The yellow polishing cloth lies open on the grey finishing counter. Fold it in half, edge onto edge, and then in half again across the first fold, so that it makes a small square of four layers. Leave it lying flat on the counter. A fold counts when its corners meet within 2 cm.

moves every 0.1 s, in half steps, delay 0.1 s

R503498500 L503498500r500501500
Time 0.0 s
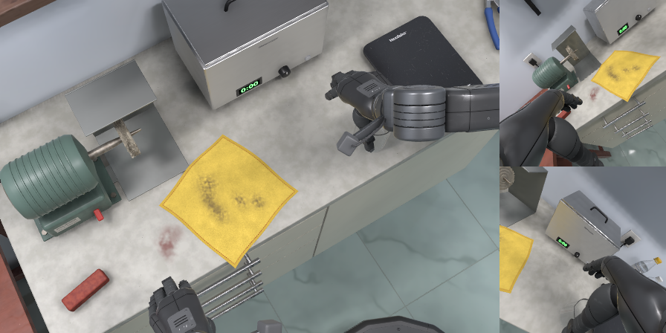C569 R529731361500600500450500587096t515488623i521606624m504606625r487607622l472604602e619697347 L464734277500600500550500413096t515512623i521394624m504394625r487393622l472396602e453724191

R497496500498496501500t500503501i500499500m500499500r500498500l500499501 L502492509502498499500t500497501i500502501m500501500r500503500l500502501
R489490496500490503500t500510503i500495502m500497501r500495500l500496502 L500484521503494497500t500487503i500507502m500504500r500506500l500504502
R476484497498484504500t500504501m500495500l500497502 L500474540505490496500t500496501i500504501m500505500l500503502
R465480496497478505500t500506501i500493501m500497500r500494500l500496502 L497466555506486498500t500497500i500504500m500505500r500504500
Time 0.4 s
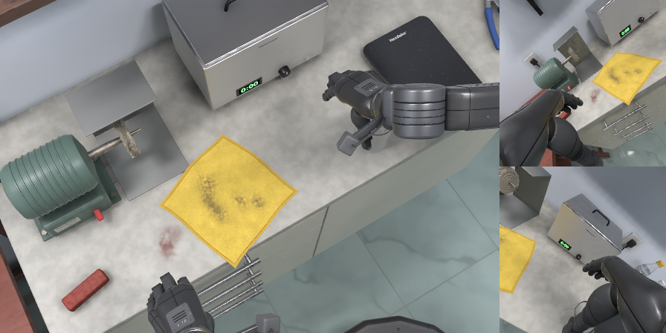C569 R527730360499600499447500585095t515494625i521603625m504604626r488603622l472602604e619697347 L464733280502600501552500415092t515505625i521399626m504396625r487398622l472399604e453725194

R452476496497472508500t500515503i500489502m500496500r500495500l500496502 L496460569507484496500t500499499i500504500m500505500r500505500l500505502e490490590
R445474494497468508500t500503500i500497500m500497500r500496500l500499500 L496458578507482496500t500496500i500505500m500505500r500506500l500503501e491472582
R435470492497468508500i500499499m500492500r500495500l500497502 L495458583507482496500t500496500i500504500m500510500r500505500l500506503e495468583
R427468492497468508500t500500498m500495500r500495500l501495502 L496462585507486496500t500495500i500504500m500505500r500506500l500506503e501468584
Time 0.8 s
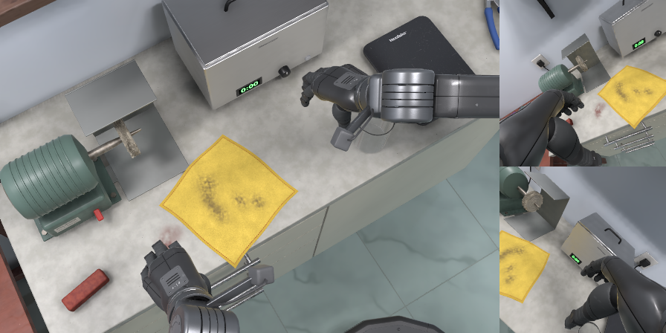C569 R517725359495600496431500573081t515501626i521594627m504599626r488597622l472598605e614697346 L462725294504600506561502421083t515502625i521404626m504403625r488404622l472403606e451725211

R418468491497470508500t500503498i500494499m500492500r500495500l501491504 L495466586507488496500t500491500i500508500m500505500r500505500l501509503e503470574
R413468491497474508500t500505499i500496500r500495500l500492503 L495468586506490498500t500496500i500504500m500505500r500505500l501503501
R414470489498480507500t500508499i500492500m500491500r500495500l500493502 L495472583504492499500t500496500i500504500r500505500l500504501
R425478493500486506500t500503500i500495500m500495500r500495500l500495500 L497478574t500496500i500504500m500505500r500505500l500504500
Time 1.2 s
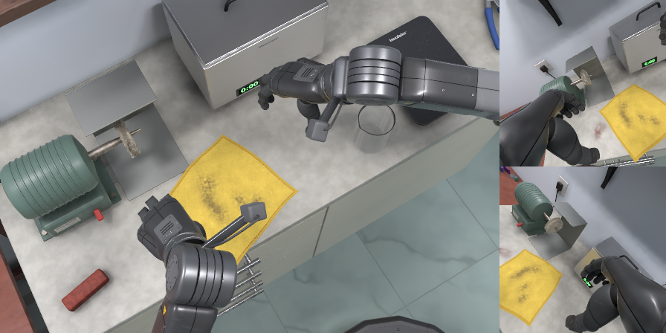C569 R499719358492599492418498558071t515504625i521590626m504591626r488591622l472589609e601696343 L461719311506599510568503426069t515495625i521411626m504411625r488410621l473410609e451719227

R441482493t500503500i500496500m500495500r500495500 L498484559503498500500m500505500r500505500
R457486492i500499500m500499500r500495500 L500488543t500496500i500504500m500505500r500504500
R475490495501500502500t500512499i500494500m500497499 L501492526t500496500i500504500
R490496498t500501500i500498500m500497500 Lt500490500i500505500m500502500
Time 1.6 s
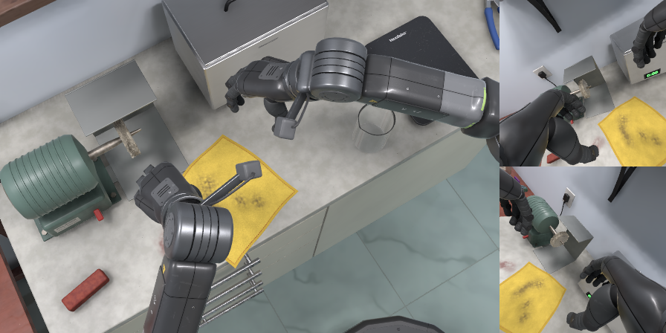C569 R488717356491599491416497554062t515508625i521585626m504585626r488584622l472585609e588693337 L460717323506599510569503427059t515491625i521416626m504417625r488416621l473415609e454716239

Rt500506500i500496500m500497500 Lt500499500i500501500
Rt500497500i500501500m500499500 Lt500492499i500505499m500503499
Ri500500499 Lt500503500i500499500m500499500
Ri500501500 Lt500503500m500499500
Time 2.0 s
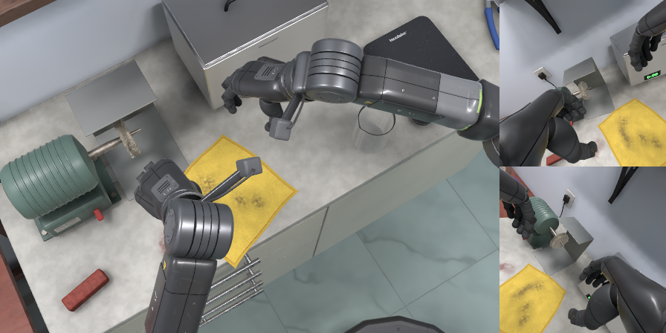C569 R487716356491599492416497554054t515513624i521582625m504582625r488583622l472585609e587693336 L460716323506599511569504427049t515484624i521421625m504419625r488417621l473415609e455716240

hold
R504496499 L504496499
R507494499 L506494498
hold
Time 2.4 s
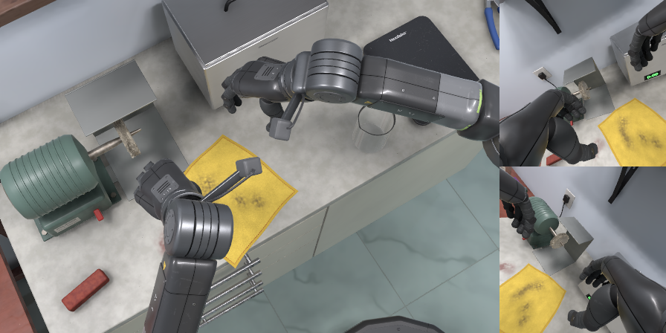C569 R487716356491599492416497554056t515511624i521583625m504582625r488583622l472585609e587693336 L460716323506599511569504427055t515488625i521418626m504418625r488417621l473415609e455716240

hold
hold
hold
R502502499 L503502500
R503512500e497512503 L503512500e501522507
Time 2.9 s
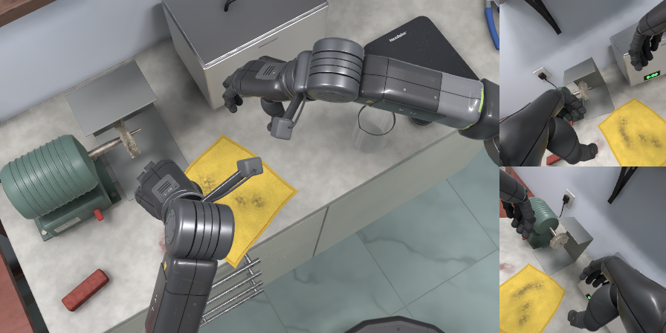C569 R487716356490599492416497554056t515511624i521583626m504582625r488583622l472585609e587693336 L460716323506599511569504427055t515488625i521418626m504418625r488417621l473415609e455716240

R503528500e500524506 L503526500e502542514
R503542500e499538511 L503542500499500498500e501560520
R503550500499500498500e500546513 L501550502e500568518
R503560500e500554516 L501560502e497574515
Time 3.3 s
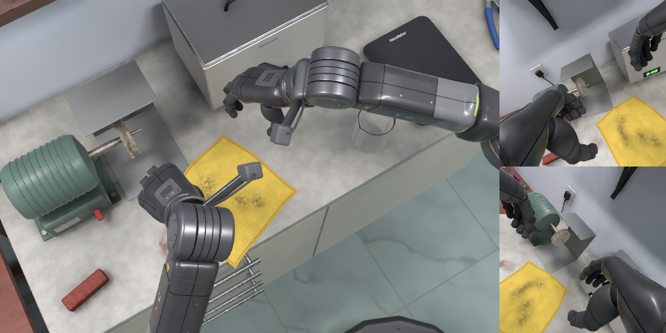C569 R487723357491599491416497554056t515511624i521583626m504582625r488583622l472585609e587697337 L460723323507599511569503427055t515488625i521418626m504418625r488417621l473415609e455723242

R503556500e502554517 L503556500e497570515
R503550500e502550517 L504550499e497564515
R503542500e500546516 L504544499e496558517
R504544499e499548517 L503544500e494558518
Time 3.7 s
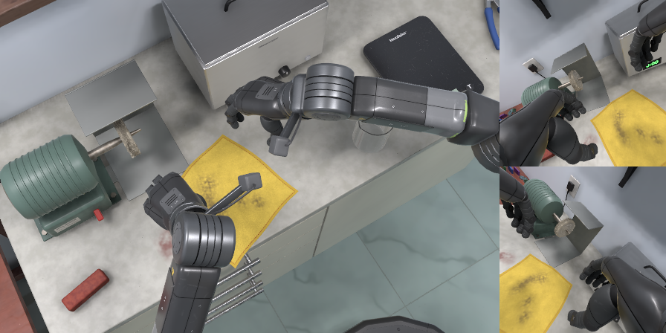C569 R487734357491599491416498554056t515511624i521583626m504582625r488583622l472585609e588708341 L460734324507599511569503427055t515488625i521418626m504418625r488417621l473415609e454737244

R502546499e499552520 L501544502e494558518
R503544500e499550520 L503544500e494558518
R503544500e499548520 L502544499e494558518
R504542499e499548520 L503540497e494556521
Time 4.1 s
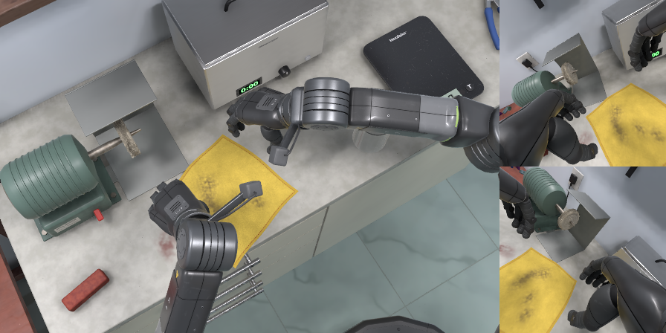C569 R487744357491599491416498554056t515511624i521583626m504582625r488583622l472585609e588717344 L460744324507599511569503427055t515488625i521418626m504418625r488417621l473415609e453749247

R503542497e499550520 L503542497e494556521
R503542497e497548521 L504542499e492552518
R503540500e497546521 L503540500e486544512
R503538497e497546521 L503536497e481536506
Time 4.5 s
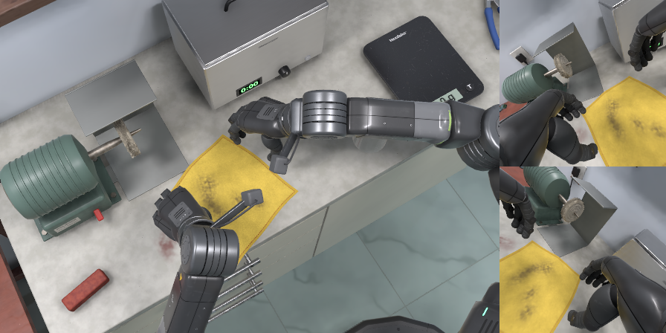C569 R487753357491599491416497554056t515511624i521583626m504582625r488583622l472585609e588727349 L460753324507599511569503427055t515488625i521418626m504418625r488417621l473415609e452761251

R505530496e497546521 L503532495e478532505
R503520495e496540520 L505522496e479526510
R505506496501500502500e496524511 L505508496
R505494496 L505496496501500502500
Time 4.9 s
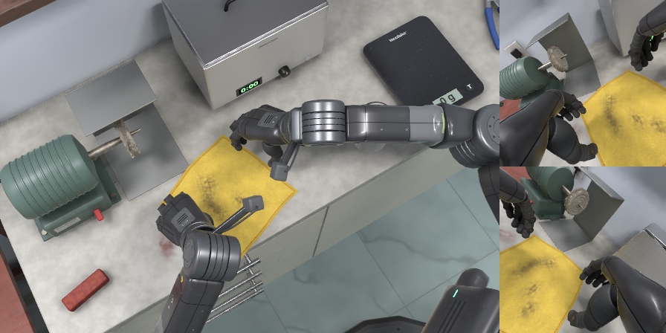C569 R487759357491599491416497554056t515511624i521583626m504582625r488583622l472585609e588735353 L460759324507599511569503428055t515488625i521418626m504418625r488417621l473415609e447767252

hold
hold
hold
hold
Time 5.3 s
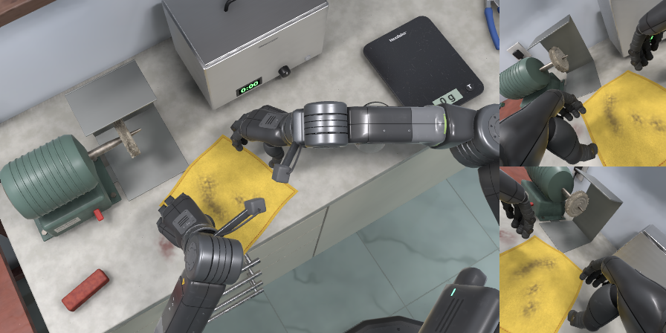C569 R487758356490599492416496554056t515511624i521583626m504582625r488583622l472585609e588736353 L460758323506599511569504428055t515488625i521418626m504418625r488417621l473415609e447767252

R500520500 L501518502e495504485
R502538499 L501536502e488504468
R500556500500498500500 L498554501e485502452
R500558500 L498556501499500498500e487500451
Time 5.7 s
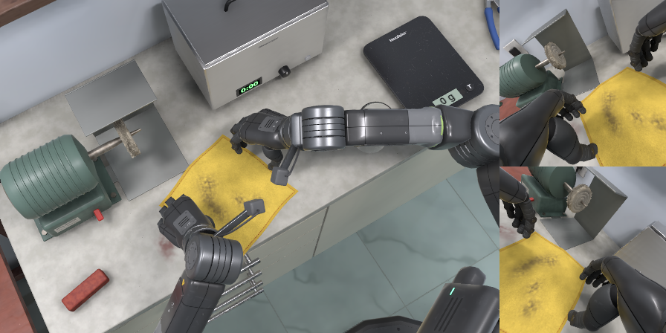C569 R487763356491599492416497554056t515511624i521583626m504582625r488583622l472585609e588738354 L460763323506599511569504428055t515488625i521418626m504418625r488417621l473415609e446768249

R500550500 L500548500e490498458
R502536499 L503536500e494502471
R502518499 L504520499
hold
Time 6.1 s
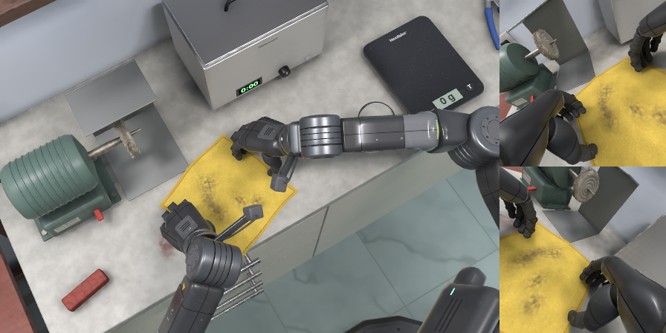C569 R487771356490599492415496553056t515511624i521583626m504582625r488583622l472585609e589743355 L460771324507599511569503428055t515488624i521418626m504418625r488417621l473415609e444767241

L501510502
Lt500502500
Lt500502500
Rt500505500i500495500m500495500r500495500l500494500 Lt500495500i500504499m500505500r500505500l500506500
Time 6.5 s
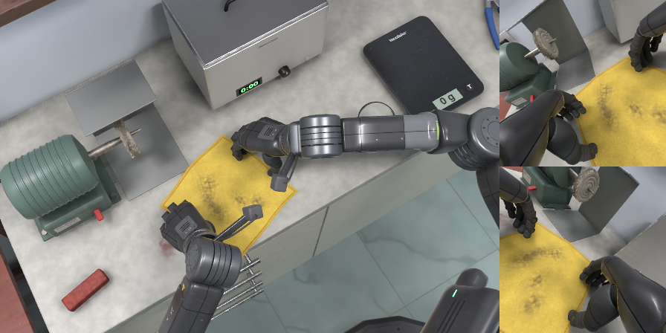C569 R487771356491599491415497553056t515512624i521583626m504582625r488583622l472585609e589743355 L460771324507599510569503428055t515488624i521418626m504418625r488417621l473415609e444767241

Li500504500
Ri500495500r500495500l500494500 Li500505500r500505500l500506500
Rt500505500i500495500m500495500r500495500l500494500 Li500505500m500504500r500505500l500506500
Ri500495500r500495500l500494500 Lt500495500i500505500m500504500r500505500l500506500
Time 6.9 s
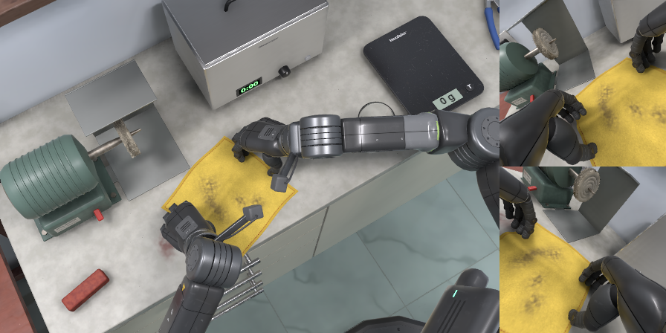C569 R487771356491599491415497553050t515512624i521577626m504578625r488578622l472578609e589743355 L460771323507599510569503427049t515487624i521423625m504422625r488422622l473421609e444767241

Rt500501501i500494500m500496501r500495500l500494500 Lt501500500i500505500r500505500l500506500
Ri500494500m500496501r500495500l500494500 Li500505500m500504501r500505500l500505500
Ri500494500m500495500r500495500l500495500 Li500505500m500504501r500505500l500505500
Ri500494500m500494500r500495500l500495500 Lt500499500i500505500r500505500l500505500
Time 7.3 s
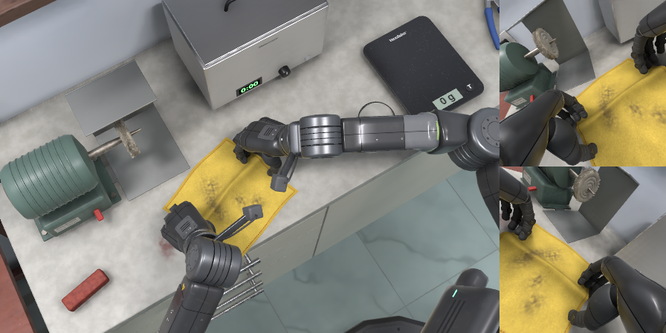C569 R487771356491599491415497553045t514512625i521570626m504573626r488571622l472570609e589743355 L460771324507599510569503427045t515488624i521429625m504426625r488429622l472429609e444767241

Ri500494500m500495500r500495500l500495500 Li500505500m499504500r500505500l500505500
Ri500494500m500495500r500495500l500495500 Li500505500m499505500r500505500l500505500
Rt501501500i500494500m500495500r500495500l500495500 Li500505500r500505500l500505500
Ri500494500m500495500r500495500l500495500 Li500505500m500504501r500505500l500505500
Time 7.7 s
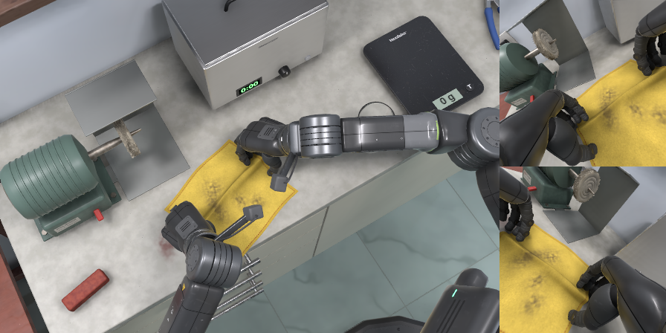C569 R487771356491599491415497553038t514512625i521562626m504567625r488565622l472564609e588743355 L460771324507599511569503427040t514488624i521436625m504431625r488435622l472435609e444767241

Ri500494500m499495500r500495500l500495500 Li500505500m500504501r500505500l500505500
Ri500494500m499495500r500495500l501495500 Li500505500m500504501r500505500l500505500
Ri500494500m500495500r500495500l501495500 Li500505500m500504501r500505500l500505500
Ri500493499m500495500r500495500l500495500 Li500506500m500504501r500505500l500505500
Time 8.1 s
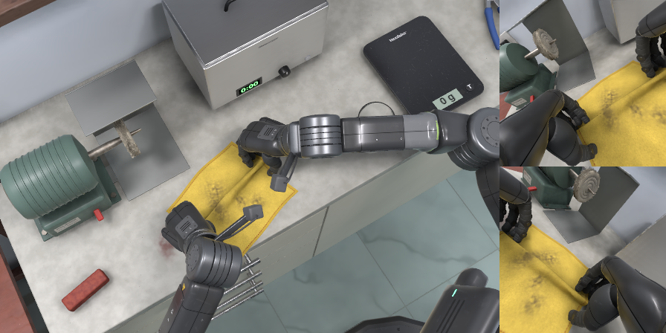C569 R486771356491599491415497553031t514512625i521555626m504561625r488559622l472558609e588743355 L460771324507599511569503427034t514488624i521442626m504436625r488441622l472442609e444767241

Ri500493499m500495500r500495500l500496500 Li500506499m500505500r500505500l501505500
Ri500494499m500495500r500495500l500495500 Li500506499m500505500r500505500l501505500
Rm500496500r500495500l500495500 Li500505499m500504500r500505500l500505500
Rm500496500r500494500 Lm500504501r500505500l500504500
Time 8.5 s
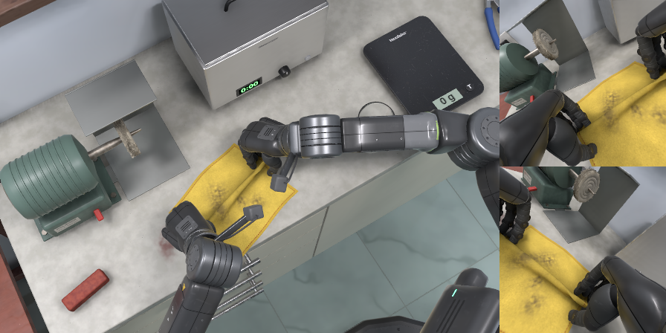C569 R486771356491599491415497553024t514512625i521548625m504555625r488553622l472552609e589743355 L460771324507599511569503427027t514488624i521449625m504442625r488448622l473448609e444767241

Rm500496500 Li500503500m500504501r500505500
Rm500496501 Li500503500m500504501
Rm500496501 Lm500504501
Rm500496501 Lm500504501
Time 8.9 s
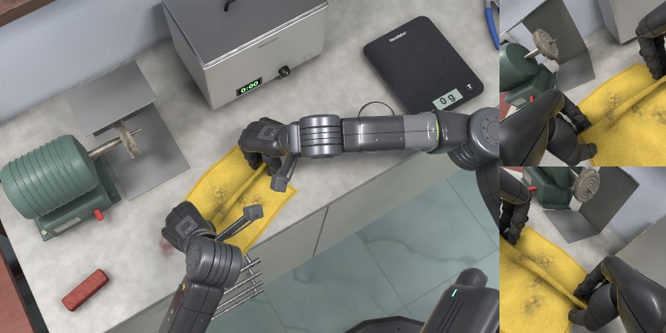C569 R486771356491599491415497553020t514512625i521545624m504550625r488548622l472549609e589743355 L460771324507599511569503427023t514488624i521452625m505448625r488453622l472451609e444767241

Rt501516499i500499500m500501500 Lm499504501
Rt502520498i500498499m500501499 Lt501494501i500498501m499501501
Lt501486500i500501500m500498500
Rt500511499m500499500 Lt501482499i500504499m500499500
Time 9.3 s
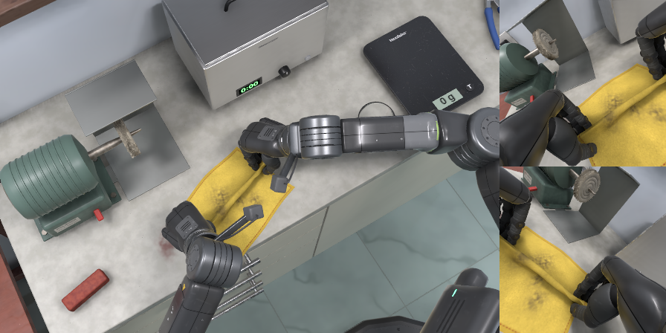C569 R487772356491599491415497553005t516525624i521543623m505548624r488547622l472549609e589743355 L460771324507599511569503427019t514487624i521452625m504453624r488453622l472451609e444767241

Lt501483498i500505498m500501500
Lt500487498m500503500
hold
Rt499504499 Lt500494499m500501501
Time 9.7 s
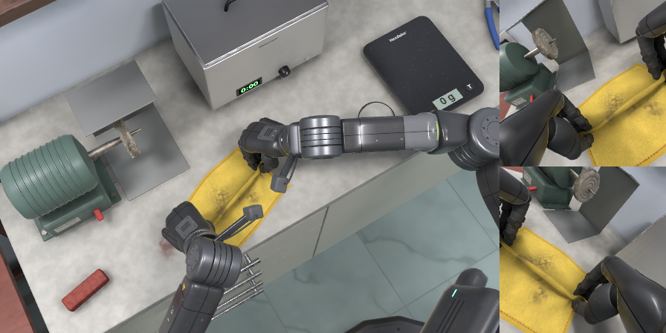C569 R486772356491599491415497553001t516529624i521544623m505546624r488547622l472549609e589743355 L460771324507599511569503427001t515472623i521457623m504455624r488453622l472451609e444767241

hold
Lt500494499
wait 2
Lt500494499
R504500502 L503498500
R504484502 L503480500
R504464505 L503454503t500494499e499470514
R505442503500500503500t500504499m500499500 L504430505503500503500e498444513
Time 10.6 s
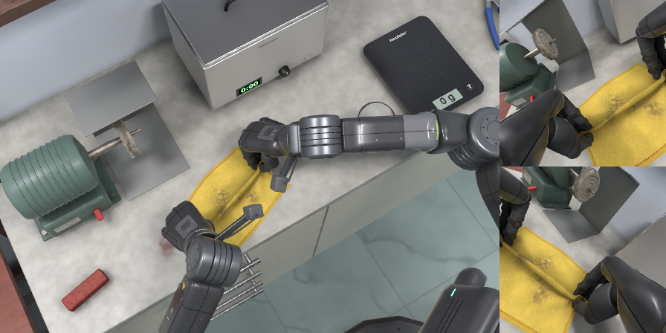C569 R487771356491599491416497553001t516530624i521544623m505546624r488547622l472549609e589743355 L460771324507599510569502427000t515471624i521457623m504456624r488453622l472451609e444767242

R508432503 L508422509503502503500t500494499e499432511
R509432508501502502500 L507426520503506503500e505442525
R513438518503508503500 L506440537503512500500e510460536
R520448530503516503500 L506456556503520500500
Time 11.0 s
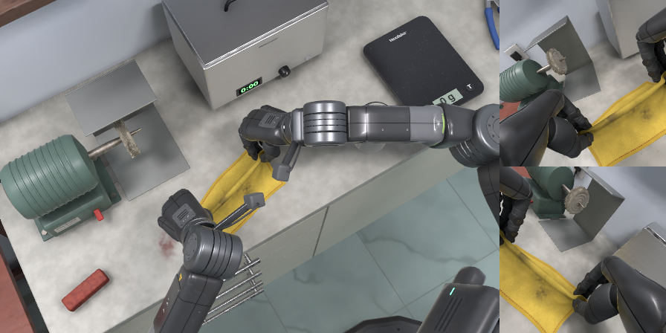C569 R487759358490599492416496554000t515530623i521544623m505546624r488547622l472549609e588737354 L460757326506599511568505426000t515470624i521456623m504455625r488453622l472451609e444755245

R530460541501524502500 L506470569501526502500
R535472541501528502500 L507482573503528503500
R539486543503530503500 L507492573505528503500t500494499
R539494545504530505500 L509498572505526503500
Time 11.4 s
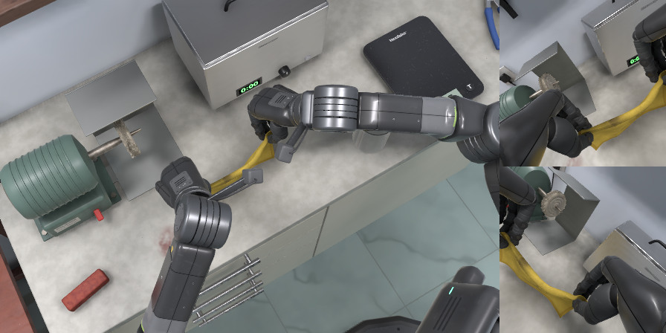C569 R492751365487599494424494565000t515530623i521544623m505546624r488547622l472549609e591732354 L461750339507599511555505417000t515470624i521456623m504455625r488453622l472451609e447751255

R533500545504526505500 L508502564505522503500
R527504537504520502500 L509504553505518503500
R518504524503514500500 L506502534504512502500
R511500509 L506500516
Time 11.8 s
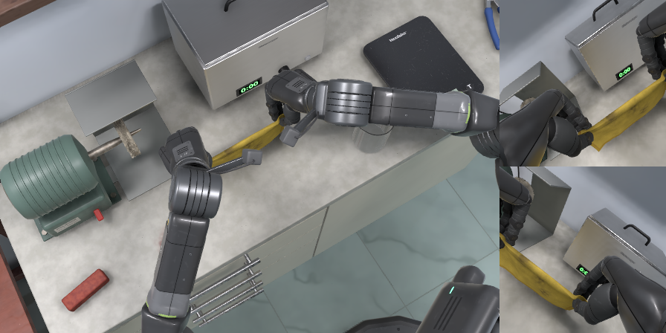C569 R498751374484599499437490577000t515530623i521544623m505546624r488547622l472549609e597731355 L462750352507599513541509409000t516470624i521456624m504455625r488453622l472451609e450751262

R506498500501502502500
hold
L502500499
hold
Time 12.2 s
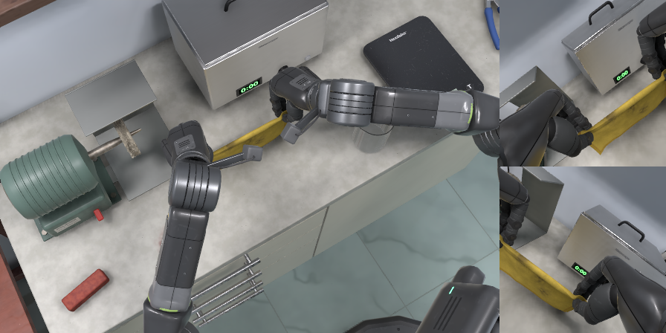C569 R499751375484599501440489579000t515530623i521544623m505546624r488547622l472549609e598731355 L462750354507599514538510408000t516470624i521456624m504455625r488453622l472451609e451752264

hold
R502500499
L502498499
hold
R502498499
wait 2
R511506482507500505500 L511506482508500503500
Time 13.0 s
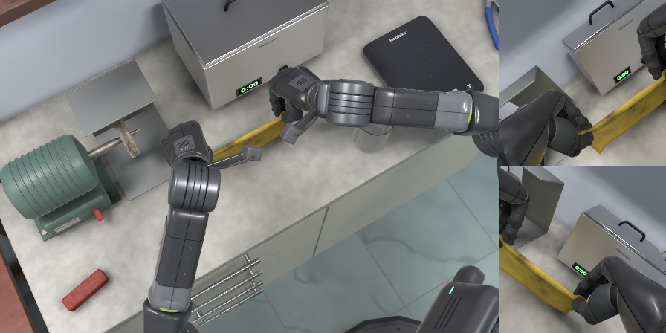C569 R499751375484599501440489579000t515530623i521544623m505546624r488547622l472549609e597731355 L462751354507599514539510408000t516470624i521456624m504455625r488453622l472451609e451752264

R522514465515500511500 L521514463519500507500
R532522449523500517500 L531522447529500512500e468544430
R535524443528500521500 L534522442533500514500e471544420
R537532442530500522500 L534530442533500514500
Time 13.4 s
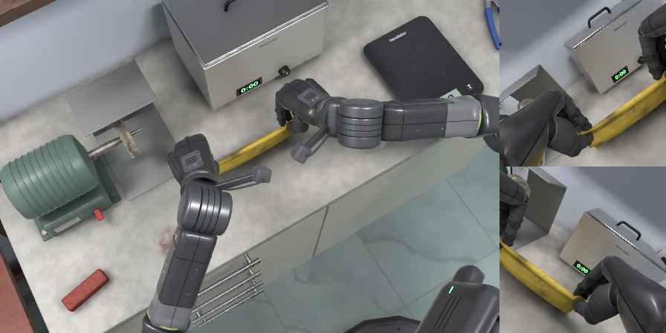C569 R502753370477597510441479578000t515530623i521545623m505546624r488547622l472549609e604733358 L465753349503597525538522410000t516470624i521455624m504455625r488453622l472451609e447757255

R535536446530500522500 L532534446533500514500
R534542447530500522500 L531540447533500514500
R531544447530500522500 L531542447533500514500
R532544446525498520500 L532546446532500512500
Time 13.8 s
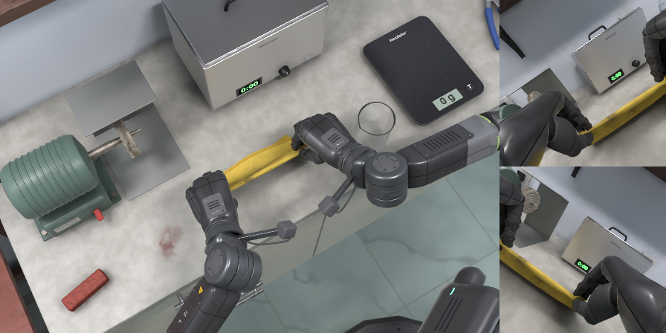C569 R508760360463588529446454571000t515530623i521545623m505546624r488547622l472549609e612738360 L471760339493588546535546418000t516470624i521455624m504455625r488453622l472451609e443766239

R532544449523498517500 L532546449528502511500
R527536458516500513500 L529536457518502508500
R519526467509500508500 L521526466510500505500
R513514481 L513512481
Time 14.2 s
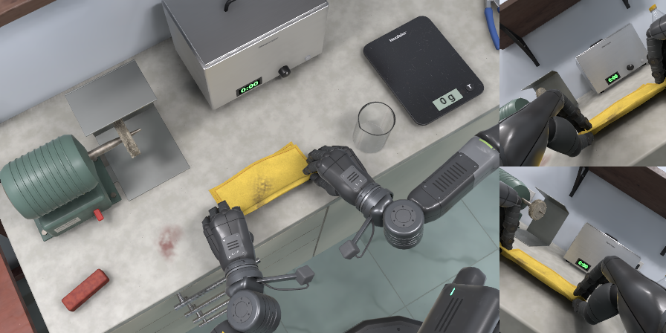C569 R513768350452577542453437562000t515530623i521545624m505546624r488547622l472549609e613745361 L476768329487577562530563428000t516470624i521455624m504455625r488453622l472451609e443774224

L506504492
hold
hold
R503498497499500498500 L503500497497500500500
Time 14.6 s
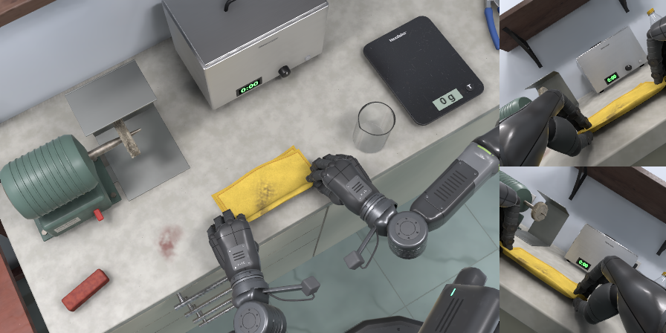C569 R515770348451576543454435561000t515532623i521546624m504546624r488547622l472549609e612746361 L478770327486576564530565430000t515468624i521454624m504455625r488453622l472451609e443775221

R505496493497500497500t500500501i500503501m499505501r499505500l499505501 L506498495496500498500t500499500i500497501m500495501r499494500l499495501
R506494489497500497500t500496501i500515503m499513501r500511500l499512501 L506494492496500498500t500503500i500486502m500484501r499487501l498487501
R506492489497500497500t500494501i500520501m500516500r499523502l500519501 L506492492496500498500t500506500i501479501m500481500r500485500l500481500
R508490491497500497500t500493501i500517501m500517500r500516500l500514500 L505490490497500500500t500507500i500481500m500487499r500483500
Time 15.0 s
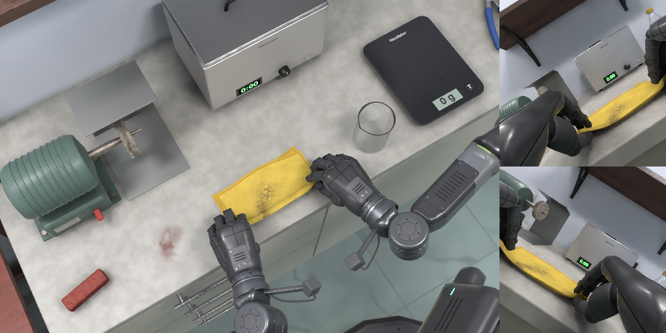C569 R515770347452577542453437562008t515531624i521554626m504555625r487555622l471557610e612745361 L478769326487577562531563428008t515469624i521447626m504445626r487445622l471443610e443774221

R506490492496500498500t500493501i500511499l501506499 L508490491494500500500t500504501m500490500r501489499l501493499
R508490491490500495500r501502499l501504499 L509490489489500496500m500495500l501496500e497480508
R508492488485500489500t500499500i500501499m500501500 L511490488482500492500
R511486485477500483500t500499500i500501500m500501500r500502500l501504500 L510488487475500490500t500501500i499499500m500498500r500499500l500497500
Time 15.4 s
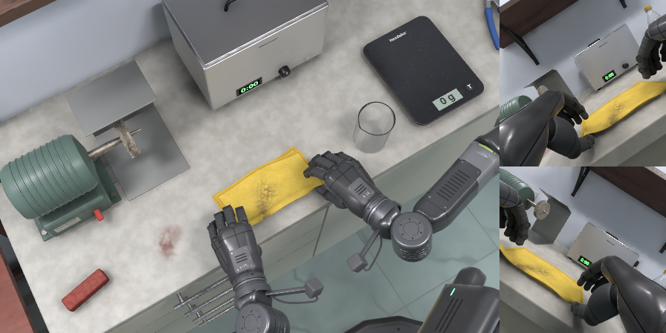C569 R516768345455581539451442565029t515524625i521568625m504568625r488568622l472569609e612744361 L480768324489581558532558425027t515474625i521432625m504432625r488431621l472431609e443772222

R510482484473500478500t500498500i500503500m500503500r500503500l500504500 L510482487468500488500r500499500l500498500
R506466489470500478500t500497500i500504500m500504500r500504500l500504500 L508466491464500486500t500504500i500496500m500496500r500496500l500496500
R503452497470500478500 L504450499464500486500t500502500i500498500m500498500r500498500l500498500
R495436512470500478500t500493500i500507500m500507500r500507500l500507500 L496436514464500486500t500507500i500493500m500493500r500493500l500493500
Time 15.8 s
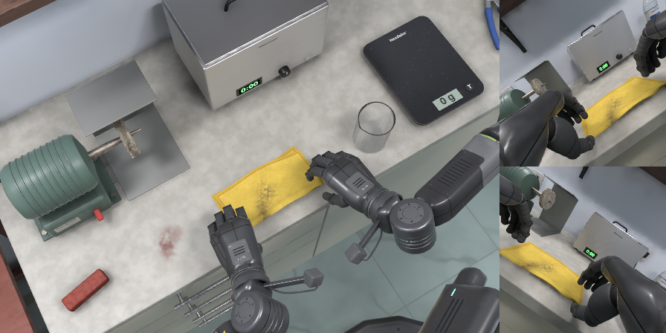C569 R518765342467592523444462574034t515522624i521571625m504571625r488572622l472574609e611738360 L481764321496592539536538415032t515477625i521429625m504429625r488429621l472427610e442766229

R488432523472500479500t500498500i500503500m500502500r500502500l500503500 L490432525467500486500t500502500i500498500m500498500r500498500l500498500
R487440527477500483500t500493500i500507500m500507500r500506500l500507500 L488440526474502488500t500507500i500494500m500494500r500494500l500494500
R490454522482500489500t500493500i500507500m500507500r500507500l500506500 L490454522482502492500t500509500i500492500m500492500r500492500l500493500
R494474511l500506500 L495474512490500498500t500508500
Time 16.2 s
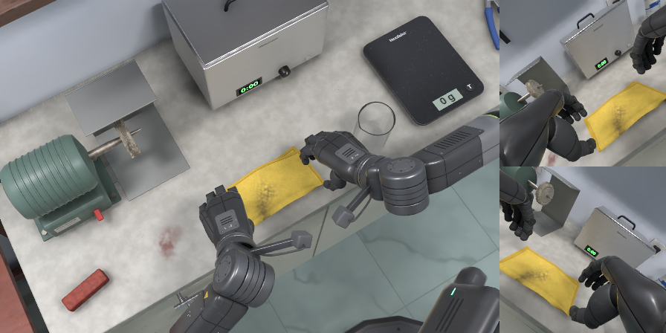C569 R516753346480598506440483579046t515517624i521578625m504577625r488578622l472580609e610731358 L479753325505598520538516409043t515482625i521424625m504424625r488423621l472421610e443757244

R500488503 L501488504l500495499
R503498500500500500500
Ll500499500
hold
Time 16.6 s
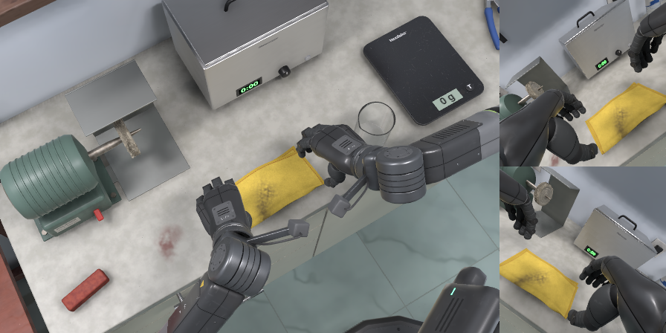C569 R515751347482598503440486579055t515512624i521582625m504582625r488583622l472585609e608730357 L479751326506598517538513409055t515488625i521418625m504418625r488417621l472415609e444754247

R503492497 L502492499
R505478496503500500500e502484493 L503478497e506490500
R505460493e505464488 L505460496503500500500e511478501
R505444493e508450482 L505444493e516466500
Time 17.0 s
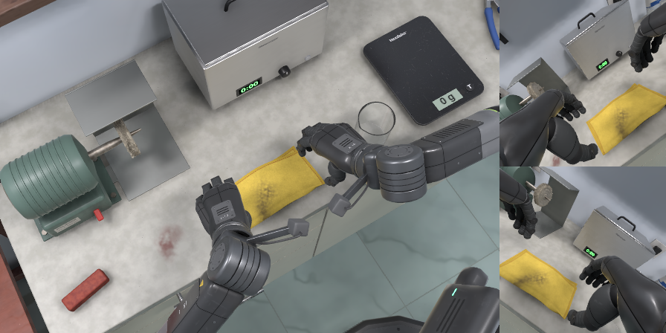C569 R515748347482598504440486579055t515512624i521582625m504582625r488583622l472585609e608729357 L479748326506598517538514409056t515489625i521418625m504418625r488417621l472415609e445753248

R505440496e507448481 L505440493e517462504
R503444500e508450482 L502444499e518460503
R501452502e508450482 L501450502e517460498
R501454502e508452482 L501454502e515460495
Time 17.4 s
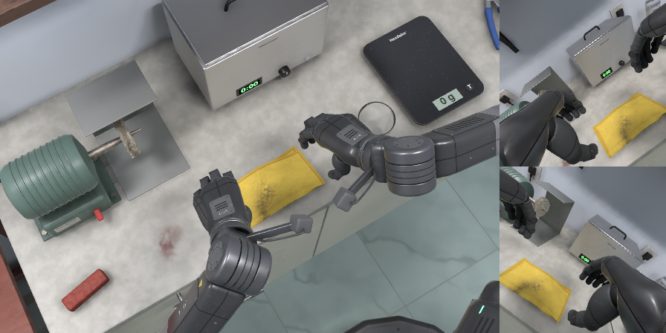C569 R516737346482598504440485579055t515512624i521582625m504582625r488583622l472585609e610718353 L479737325506598518538514409056t515489625i521418625m504418625r488417621l472415609e448746248

R502456499501500502500e508454485 L503454500e515462495
R503458497e507456486 L503458500e515464495
R503454500e507454486 L503454500e515460495
R501456502e507454486 L503458500e515462495
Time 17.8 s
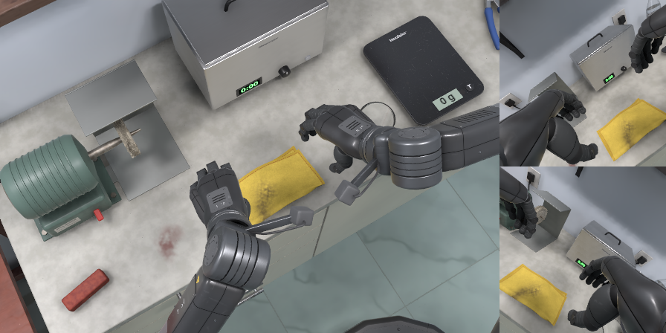C569 R516728346481598505440485579055t515512624i521582625m504582625r488583622l472585609e612708350 L479728325506598518538514409056t515489625i521418625m504418625r488417621l472415609e451738247

R500460503499500498500e505456488 L501460502e514466498
R500466503e504460489 L500466503e514472498
R500478503e505472493 L500478503499500498500e513482500
R501492502498500501500e503488497 L501492502e508496501
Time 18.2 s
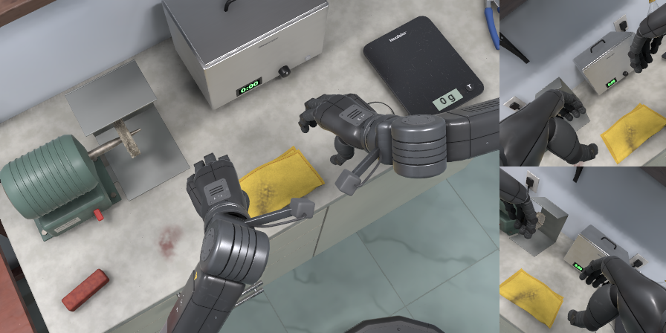C569 R515721346482598504440486579055t515512624i521582625m504582625r488583622l472585609e613699347 L479721325506598518538514409056t515489625i521418625m504418625r488417621l472415609e454731246

Le504504505
R503500500
L502494499
hold
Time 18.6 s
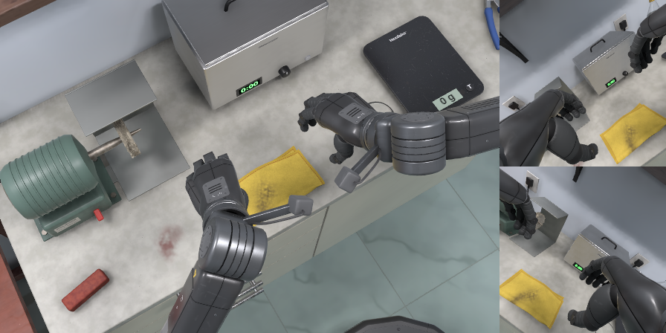C569 R515721347482598503440486579055t515512624i521582625m504582625r488583622l472585609e613698347 L478721326507598517538513409056t515489625i521418625m504418625r488417621l472415609e455731246

L503496497
R507496499 L506500500500506503500
R513496502 L507506505498512501500
R517496504 L509514508498522501500
